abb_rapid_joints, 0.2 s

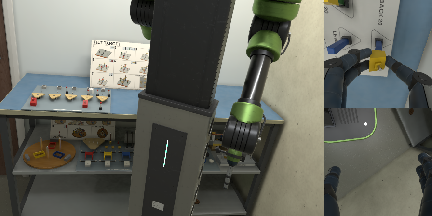R joints 0 -47 123 0 -104 0, 129 -221 758, 21 0 -98, 98 0 21, 126, tips 0 -75 146, 12 74 147, -12 74 147. L joints -3 40 68 -18 -74 -151, 747 221 976, -2 -2 -100, 89 45 -2, 19, tips 0 18 145, 12 -18 146, -12 -18 146. Torso joints 653. Base. Camera -948 -214 1509, 86 28 -42, 36 -93 12
T_ROB_R: MoveAbsJ [-0.2,-47.5,122.9,0.0,-103.5,0.0], vmax, fine, tool0;
T_ROB_R: g_MoveTo 126.1;
T_ROB_R: Set_thumb [0.0,-74.9,145.6];
T_ROB_R: Set_index [11.5,73.7,146.7];
T_ROB_R: Set_middle [-11.5,73.7,146.7];
T_ROB_L: MoveAbsJ [-2.6,39.9,68.2,-18.2,-73.8,-150.7], vmax, fine, tool0;
T_ROB_L: g_MoveTo 18.9;
T_ROB_L: Set_thumb [0.0,18.0,145.0];
T_ROB_L: Set_index [11.5,-18.3,145.9];
T_ROB_L: Set_middle [-11.5,-17.8,146.4];
Set_torso [652.8];
Set_base [0.0,0.0,0.0];

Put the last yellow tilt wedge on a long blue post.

T_ROB_R: Set_index [11.5,73.6,146.8];
T_ROB_R: Set_middle [-11.5,73.6,146.8];
T_ROB_L: MoveAbsJ [-2.6,39.9,68.0,-18.2,-73.5,-150.6], vmax, fine, tool0;
T_ROB_L: g_MoveTo 4.1;
T_ROB_L: Set_thumb [0.0,8.0,142.0];
T_ROB_L: Set_index [11.5,-9.1,142.5];
T_ROB_L: Set_middle [-11.5,-7.8,142.9];
Set_base [-0.2,0.0,0.0];
